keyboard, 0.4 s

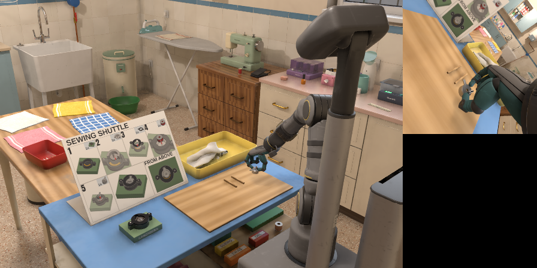R 209 755 1342, 0 100 0, -80 0 60, 11, tips 14 22 91, 15 54 92, 5 38 54. Base. Camera 833, 0 41 91, 100 0 0

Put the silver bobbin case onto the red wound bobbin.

> a70 s47 e12 x11
